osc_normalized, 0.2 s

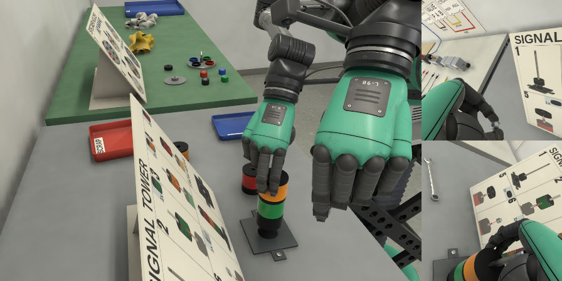R 434 300 138, 0 0 -100, 54 84 0, 42, tips 15 17 124, 24 75 126, 6 74 125, -10 43 55, -22 42 51. L 457 512 272, 1 0 -100, -56 -83 -1, 1, tips 15 -35 124, 17 -58 125, 6 -45 63, -10 -43 56, -22 -42 51. Base. Camera 614 761 518, -12 -84 -53, -99 15 -1

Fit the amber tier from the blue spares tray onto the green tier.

[0.001, 0.001, 0.015, 0.000, 0.000, 0.000, 0.08, -0.007, -0.103, 0.013, 0.007, 0.057, 0.008, 0.008, 0.043, 0.012, 0.000, 0.000, 0.000, 0.000, 0.000, 0.000, 0.000, 0.000, 0.000, 0.000, 0.000, 0.000, 1.00, 0.000, 0.000, 0.000, 0.000, 0.000, 0.000, 0.000, 0.000, 0.000, 0.000, 0.000, 0.000, 0.000, 0.000, 0.000, 0.000, 0.000, 0.000]
